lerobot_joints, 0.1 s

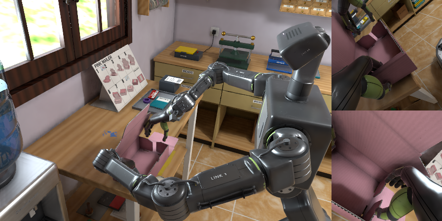R joints 80 38 -95 113 39 -75 87, 507 -105 920, 5 5 -100, 100 -4 5, 63, tips 15 8 124, 21 86 125, 4 86 125, -12 88 121, -27 89 109. L joints 70 30 -81 60 -66 67 102, 545 127 850, 0 -3 -100, 10 99 -3, 5, tips 15 -45 122, 21 -65 124, 4 -66 124, -13 -67 121, -27 -68 109. Torso joints 435. Base. Camera 218 821 1644, 22 -83 -52, -96 -29 5
{"right_j1.pos": 80.4, "right_j2.pos": 38.4, "right_j3.pos": -94.5, "right_j4.pos": 113.0, "right_j5.pos": 39.0, "right_j6.pos": -74.9, "right_j7.pos": 86.6, "right_grip.pos": 66, "right_thumb_x.pos": 15.2, "right_thumb_y.pos": 8.0, "right_thumb_z.pos": 124.4, "right_index_x.pos": 21.0, "right_index_y.pos": 86.5, "right_index_z.pos": 125.3, "right_middle_x.pos": 4.1, "right_middle_y.pos": 86.2, "right_middle_z.pos": 125.4, "right_ring_x.pos": -12.4, "right_ring_y.pos": 87.8, "right_ring_z.pos": 121.5, "right_little_x.pos": -27.3, "right_little_y.pos": 89.4, "right_little_z.pos": 109.1, "left_j1.pos": 69.9, "left_j2.pos": 30.3, "left_j3.pos": -81.3, "left_j4.pos": 60.0, "left_j5.pos": -65.8, "left_j6.pos": 67.1, "left_j7.pos": 102.2, "left_grip.pos": 5, "left_thumb_x.pos": 15.4, "left_thumb_y.pos": -45.3, "left_thumb_z.pos": 121.7, "left_index_x.pos": 21.3, "left_index_y.pos": -64.9, "left_index_z.pos": 124.4, "left_middle_x.pos": 4.4, "left_middle_y.pos": -65.7, "left_middle_z.pos": 123.8, "left_ring_x.pos": -12.6, "left_ring_y.pos": -66.7, "left_ring_z.pos": 120.7, "left_little_x.pos": -26.9, "left_little_y.pos": -67.7, "left_little_z.pos": 109.2, "t1.pos": 435.3, "forward.pos": 0.0, "left.pos": 0.0, "turn_left.pos": 0.0}

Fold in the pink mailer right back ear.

{"right_j1.pos": 81.4, "right_j2.pos": 33.2, "right_j3.pos": -96.4, "right_j4.pos": 117.6, "right_j5.pos": 33.2, "right_j6.pos": -82.2, "right_j7.pos": 93.3, "right_grip.pos": 67, "right_thumb_x.pos": 15.2, "right_thumb_y.pos": 7.2, "right_thumb_z.pos": 124.3, "right_index_x.pos": 21.1, "right_index_y.pos": 85.4, "right_index_z.pos": 125.9, "right_middle_x.pos": 4.1, "right_middle_y.pos": 86.5, "right_middle_z.pos": 125.5, "right_ring_x.pos": -12.4, "right_ring_y.pos": 87.7, "right_ring_z.pos": 121.5, "right_little_x.pos": -27.4, "right_little_y.pos": 88.9, "right_little_z.pos": 108.7, "left_j1.pos": 70.1, "left_j2.pos": 30.5, "left_j3.pos": -81.3, "left_j4.pos": 60.5, "left_j5.pos": -65.8, "left_j6.pos": 67.2, "left_j7.pos": 102.5, "left_grip.pos": 0, "left_thumb_x.pos": 16.3, "left_thumb_y.pos": -54.9, "left_thumb_z.pos": 117.8, "left_index_x.pos": 20.3, "left_index_y.pos": -57.8, "left_index_z.pos": 122.4, "left_middle_x.pos": 4.4, "left_middle_y.pos": -62.4, "left_middle_z.pos": 122.8, "left_ring_x.pos": -12.6, "left_ring_y.pos": -67.1, "left_ring_z.pos": 121.1, "left_little_x.pos": -27.0, "left_little_y.pos": -67.5, "left_little_z.pos": 109.2, "t1.pos": 433.3, "forward.pos": -0.1, "left.pos": 0.0, "turn_left.pos": 0.0}
